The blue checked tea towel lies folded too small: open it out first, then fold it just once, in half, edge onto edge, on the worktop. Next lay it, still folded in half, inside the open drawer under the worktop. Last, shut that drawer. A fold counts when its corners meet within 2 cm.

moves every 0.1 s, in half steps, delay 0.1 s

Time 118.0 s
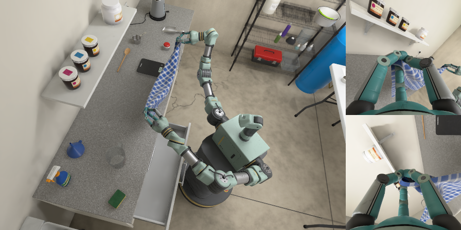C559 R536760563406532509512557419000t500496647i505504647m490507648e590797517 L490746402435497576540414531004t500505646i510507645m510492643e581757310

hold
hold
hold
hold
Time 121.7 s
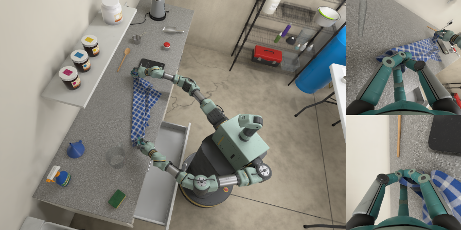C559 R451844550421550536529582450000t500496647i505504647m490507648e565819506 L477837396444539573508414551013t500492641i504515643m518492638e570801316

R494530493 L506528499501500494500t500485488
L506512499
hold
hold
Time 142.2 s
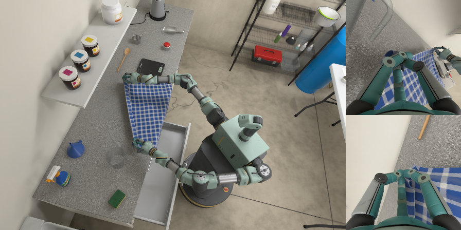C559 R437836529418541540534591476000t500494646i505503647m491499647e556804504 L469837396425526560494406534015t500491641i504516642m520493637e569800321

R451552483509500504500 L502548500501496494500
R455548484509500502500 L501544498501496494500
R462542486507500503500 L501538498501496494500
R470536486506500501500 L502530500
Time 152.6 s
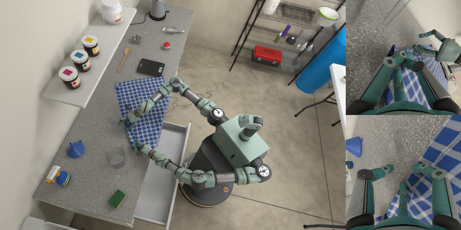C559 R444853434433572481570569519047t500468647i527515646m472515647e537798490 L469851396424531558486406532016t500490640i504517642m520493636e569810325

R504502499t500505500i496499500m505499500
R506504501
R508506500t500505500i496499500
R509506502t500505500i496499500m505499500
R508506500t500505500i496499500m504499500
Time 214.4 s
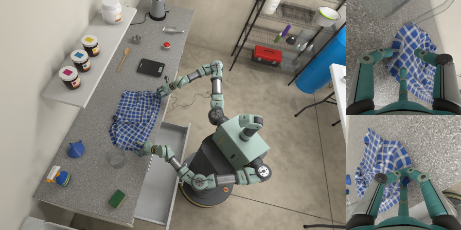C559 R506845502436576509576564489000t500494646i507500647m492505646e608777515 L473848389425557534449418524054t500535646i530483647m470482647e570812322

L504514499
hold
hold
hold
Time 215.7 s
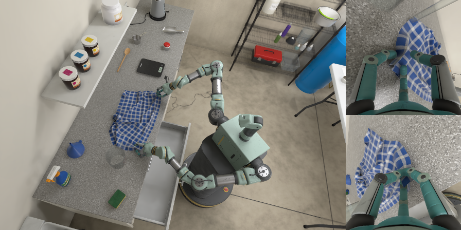C559 R506845502436576509576564489000t500494646i507500647m492505646e608777515 L474853389425556535449417524035t500525647i521487647m477488646e571816322

Lt500495500i496503500m504501500
L505500497t500495500i495503500m504501500
L506502499t500495500i495503500m504501501
L508502498t500495500i495503500m504501501
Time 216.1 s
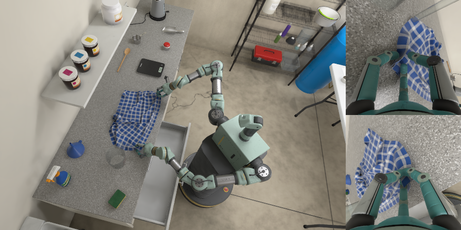C559 R506845502436576509576564489000t500494646i507500647m492505646e608777515 L474854389425556535449417524023t500519647i516491647m481491646e571816321

L506502499t500495500i495503500m505501500
L505502497t500495500i495503500m506501500
Lt500495500i495503500m506501500
Lt500495500i495503500m505501500
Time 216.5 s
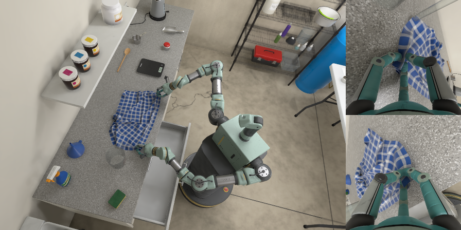C559 R506845502436576509576564489000t500494646i507500647m492505646e608777515 L475854389425556535449417524011t500513647i511494647m486494647e571817321

Lt500495500i494503499m506501500
Lt500494500i493503499m506501500
Lt500493499i494503498m507501499
Lt500496499i496501498m508502499
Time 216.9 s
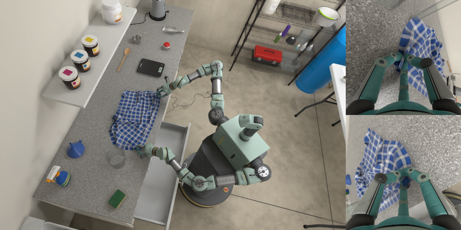C559 R506845502436576509576564489000t500494646i507500647m492505646e608777515 L475854389425556535449417524005t500509648i510495649m489496648e571817321

Lt500497498m509503498
Lm509503498
Lt500495497i494502497m506502497
Lt500485492i481510488m518508488
Lt500475485i469517477m529515476
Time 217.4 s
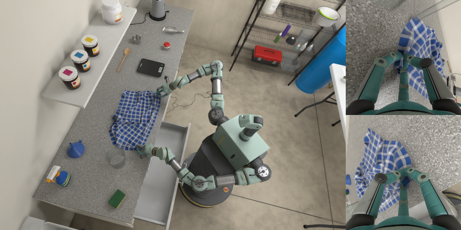C559 R506845502436576509576564489000t500494646i507500647m492505646e608777515 L475854389425556535449417524003t500509648i511495649m492498649e571817321

Lt500469478i462521466m536518465
Lm535518467
L504496501
L504492501
L504484501
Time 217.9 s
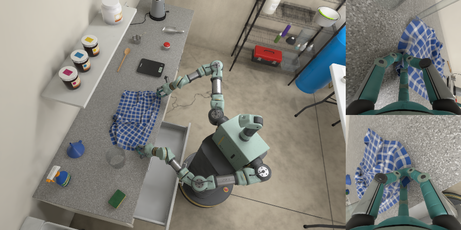C559 R506845502436576509576564489000t500494646i507500647m492505646e608777515 L475855389425556535449417524000t500507647i509495647m494499647e571817321

L504476499
L506466499
L508458498
L510452498
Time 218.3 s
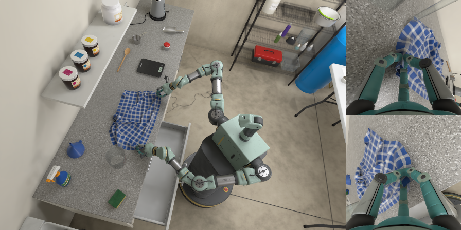C559 R506845502436576509576564489000t500494646i507500647m492505646e608777515 L475852389425556535449417524000t500507647i509495647m494498647e571815320

L510456498
hold
hold
hold
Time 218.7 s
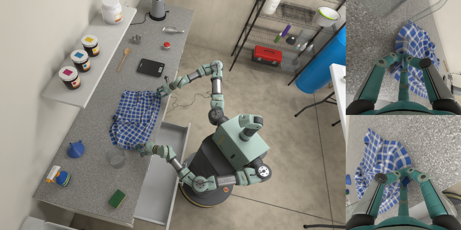C559 R506845502436576509576564489000t500494646i507500647m492505646e608777515 L476845389425556535449417524000t500507647i509495647m494498647e571811318

hold
R505474503500500502500 L506474501503500503500
R506450507501502506500 L509450502504502507500
R509420510503502512500e531474491 L514418505505502511500
R509402512501502514500e538472489 L518402506505502513500
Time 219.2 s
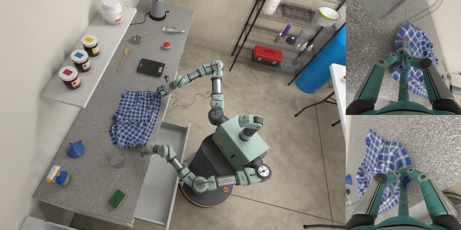C559 R506842502436576510575565489000t500494646i507500647m492505646e609775515 L476842389424555535450416523000t500507647i509495647m494498647e571810317

R510390516502502516500e542468486 L520390508508502515500
R510384518502502516500e541462484 L520384508508502515500e498462484
R511384520504502516500e539462483 L520384508508502515500e499462486
R511384520504502516500 L523384509508502515500
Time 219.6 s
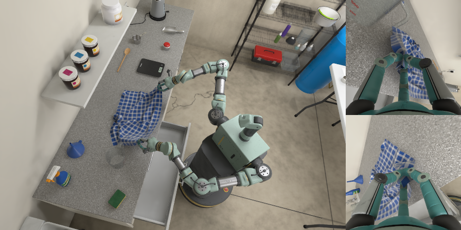C559 R507825505430570511569571489000t500494646i507500647m492505646e616769512 L478825390421548538457412521000t500507647i509495647m494498647e571804314

R511384520504502516500e534482486 L525384509508502515500
R511382520502502516500e529516499 L527382508508502515500
R511382520502502516500e519548512 L529382508508502515500
R511382522502502516500e505564519 L529382510508502515500
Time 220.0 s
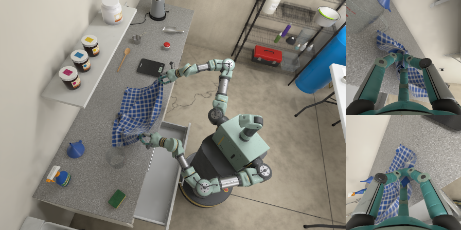C559 R508806508424564514563577490000t500494646i507500647m492505646e623765510 L482806392418539541465408518000t500507647i509495647m494498647e571797311

R513384522504504516500e490564521 L529384510508502515500
R513384522503504514500e476556520 L527386508508502515500
R513386520503504514500e465546518 L526388506508500515500
R512390516501502514500e462534515 L526392504507500513500
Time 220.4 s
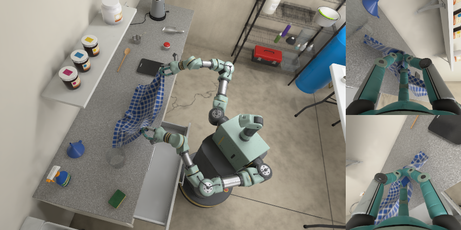C559 R509787512419557516556582490000t500494646i507500647m492505646e624775513 L486787393415531543473405514000t500507647i509495647m494498647e572788310

R511396514501502514500e471512509 L526396504505500511500
R513402513503502512500e480486501 L523400503505502511500
R513404511503502512500e481478498 L523402503505500511500
R512404509503502512500e471484501 L523404501505500511500i464521467
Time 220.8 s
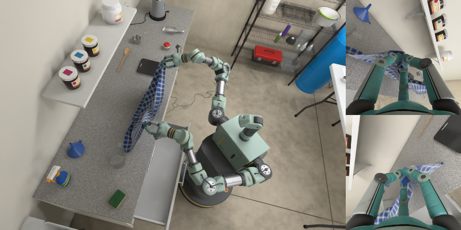C559 R511769515415550517549586490000t500494646i507500647m492506646e619778514 L489770394413524544479403511000t500507647i509495647m494498647e573779310

R512404509503502512500e469484501 L523404501504500509500
R512406509503502512500 L521406501504500509500
R512410509503502512500 L521410501504500509500
R512416509502500510500 L521418501504500507500
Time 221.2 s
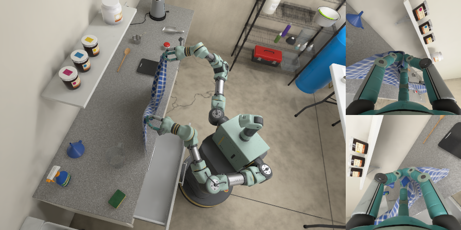C559 R512754517413545518544589491000t500494646i507500647m492506646e615774514 L492754395412518545484402508000t500507647i509495647m494498647e575771311

R512426507502500510500 L518428500504500507500
R510438506502500508500 L516438498503500505500
R507460503 L511460502
L506478501
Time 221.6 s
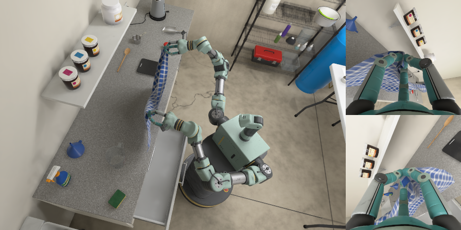C559 R513741518411540519540591492000t500494646i507500647m492506646e614769512 L495742395412513545488401506000t500507647i509495647m494498647e577764312

hold
hold
hold
hold
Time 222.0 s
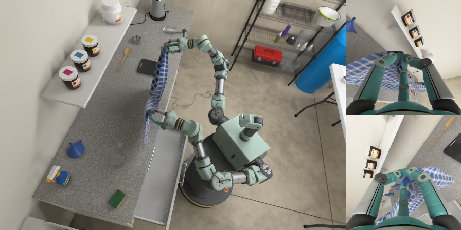C559 R513739519410540519539592492000t500494646i507500647m492506646e614767512 L495739395412513545489401506000t500507647i509495647m494498647e577763313

hold
hold
hold
hold
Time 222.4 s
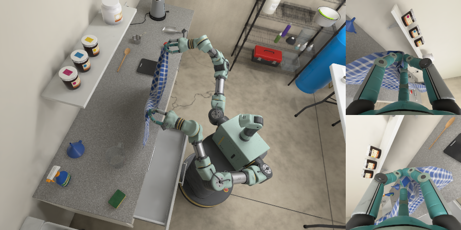C559 R514739518410539519539592492000t500494646i507500647m492506646e614767512 L495739395412513545489401506000t500507647i509495647m494498647e577763313

hold
hold
L506496499
hold
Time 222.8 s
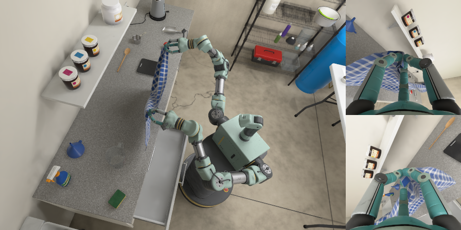C559 R514739519410539519539592492000t500494646i507500647m492506646e614767512 L495739395412513545489401506000t500507647i509495647m494498647e577763313

hold
hold
hold
hold
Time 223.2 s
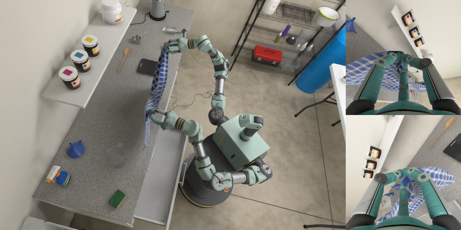C559 R514739519410539519539592492000t500494646i507500647m492506646e614767512 L495739395412513545489401506000t500507647i509495647m494498647e577763313

hold
hold
hold
hold
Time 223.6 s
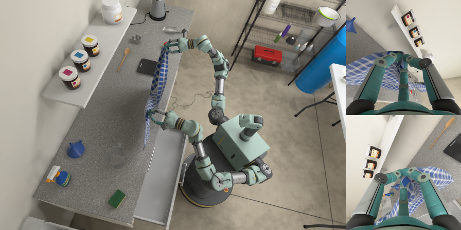C559 R514739519410539519539592492000t500494646i507500647m492506646e614767512 L495739395412513545489401506000t500507647i509495647m494498647e577763313

hold
hold
hold
hold
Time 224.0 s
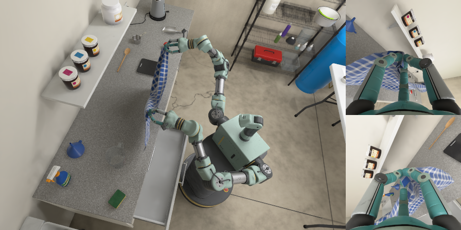C559 R514739519410539519539592492000t500494646i507500647m492506646e614767512 L495739395412513545489401506000t500507647i509495647m494498647e577763313

hold
hold
hold
hold
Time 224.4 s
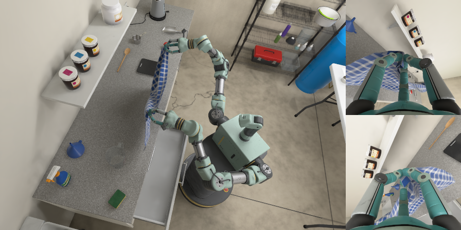C559 R514739519410539519539592492000t500494646i507500647m492506646e614767512 L495739395412513545489401506000t500507647i509495647m494498647e577763313

hold
hold
hold
hold
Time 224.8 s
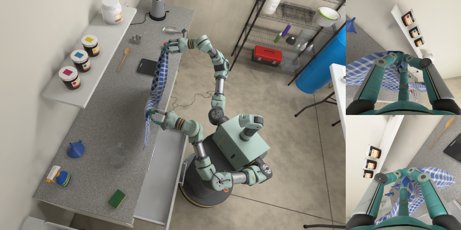C559 R514739519410539519539592492000t500494646i507500647m492506646e614767512 L495739395412513545489401506000t500507647i509495647m494498647e577763313

hold
hold
hold
hold
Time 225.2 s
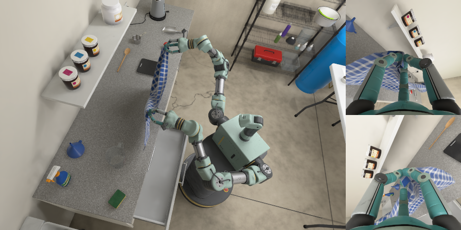C559 R514739519410539519539592492000t500494646i507500647m492506646e614767512 L495739395412513545489401506000t500507647i509495647m494498647e577763313

hold
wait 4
R512502505500506500500 L512504497
R517508510500510498500e503514503 L518510498500500498500
R522514515500512498500e499514504 L524514496
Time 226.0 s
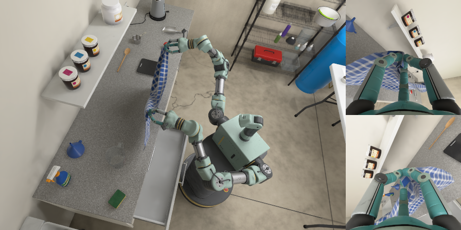C559 R514739519410539520539592492000t500494646i507500647m492506646e614767512 L495739395412513545489401506000t500507647i509495647m494498647e577763313

R522514515499512496500e497516505 L524514496499500496500
R520512514499512496500e503512503 L522514497
R519510512500512498500 L520512497
R517508510500510498500 L518510498498500499500
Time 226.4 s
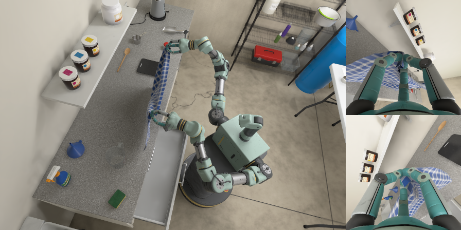C559 R517742522413541526540591488000t500494646i507500647m492506646e615770512 L499742395412514545487401506000t500507647i509495647m494498647e578764310

R514508509500508498500 L516506498498500499500
hold
L508500498
hold
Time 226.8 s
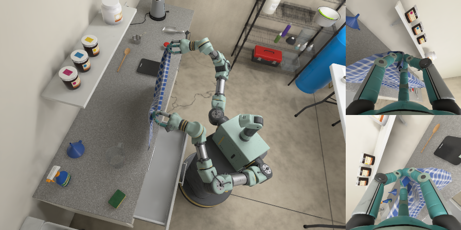C559 R519744523414542530540591486000t500494646i507500647m492506646e617770512 L501744395412516545486401507000t500507647i509495647m494498647e578764309

hold
hold
L504496499
hold
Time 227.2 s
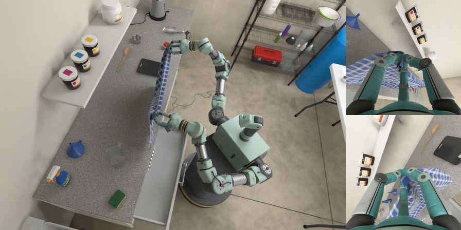C559 R519744523415542530540591486000t500494646i507500647m492506646e617770512 L501744394412516545486401507000t500507647i509495647m494498647e578764309

hold
hold
hold
hold
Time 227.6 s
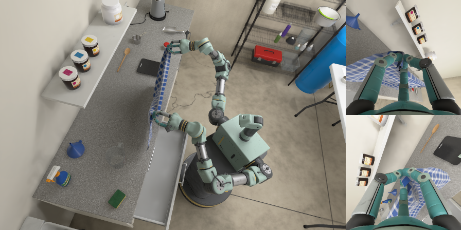C559 R519744523415542530540591486000t500494646i507500647m492506646e617770512 L501744395412516545486401507000t500507647i509495647m494498647e578764309

hold
hold
hold
hold
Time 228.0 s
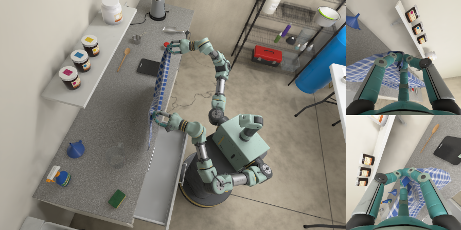C559 R519744523415542530540591486000t500494646i507500647m492506646e617770512 L501744395412516545486401507000t500507647i509495647m494498647e578764309

hold
hold
hold
hold
